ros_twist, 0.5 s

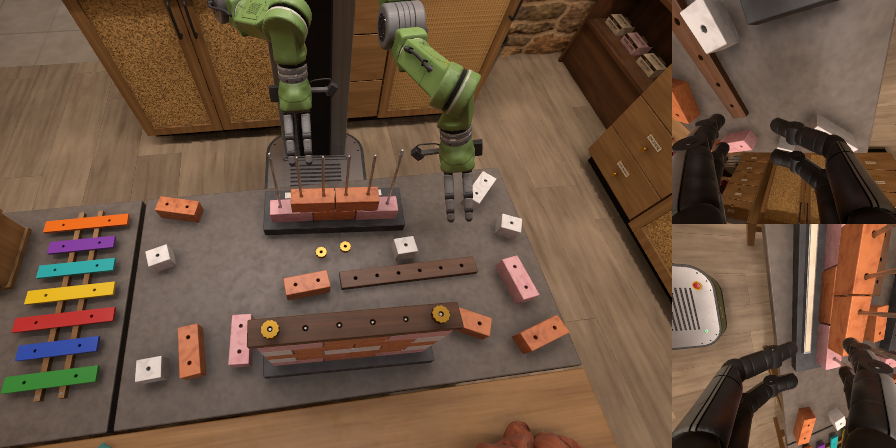R 427 -29 140, 30 3 -95, 95 2 30, 51, tips 19 7 138, 18 74 147, -18 74 146, -18 7 134. L 561 327 113, 25 28 -93, -95 23 -19, 51, tips 18 -7 138, 18 -74 146, -18 -74 147, -18 -7 134. Base. Camera 996 10 782, -48 5 -88, 5 100 2

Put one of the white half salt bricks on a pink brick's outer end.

right_twist: {linear: {x: 0.015, y: -0.031, z: 0.056}, angular: {x: -0.04, y: -0.13, z: 0.03}}
right_gripper: {position: 0.051}
right_thumb: {thumb_x: 0.000, thumb_y: 0.000, thumb_z: 0.000}
right_index: {index_x: 0.000, index_y: 0.000, index_z: 0.000}
right_middle: {middle_x: 0.000, middle_y: 0.000, middle_z: 0.000}
right_ring: {ring_x: 0.000, ring_y: 0.000, ring_z: 0.000}
left_twist: {linear: {x: 0.019, y: 0.055, z: -0.007}, angular: {x: 0.10, y: 0.03, z: -0.04}}
left_gripper: {position: 0.053}
left_thumb: {thumb_x: 0.000, thumb_y: 0.081, thumb_z: 0.017}
left_index: {index_x: 0.000, index_y: 0.075, index_z: 0.005}
left_middle: {middle_x: 0.000, middle_y: 0.075, middle_z: 0.002}
left_ring: {ring_x: 0.000, ring_y: 0.082, ring_z: 0.024}
cmd_vel: {linear: {x: 0.000, y: 0.000}, angular: {z: 0.000}}
